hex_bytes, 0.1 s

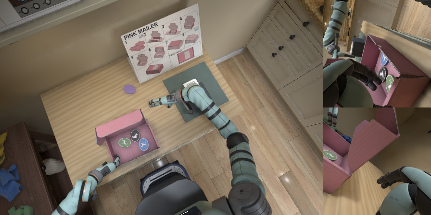R -10 963 276, -40 91 -6, -91 -40 -3, 81, tips 13 -10 103, 17 88 104, 3 90 105. L -244 973 6, -18 88 45, -90 4 -43, 40, tips 12 -13 104, 17 -66 105, 2 -65 105. Base. Camera 1940, 0 96 27, 100 0 0

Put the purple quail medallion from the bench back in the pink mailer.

7A282D81985D7EE8470008008008008008008008008008007D184A7CA8678437A2825800800800800800800800800800800800800
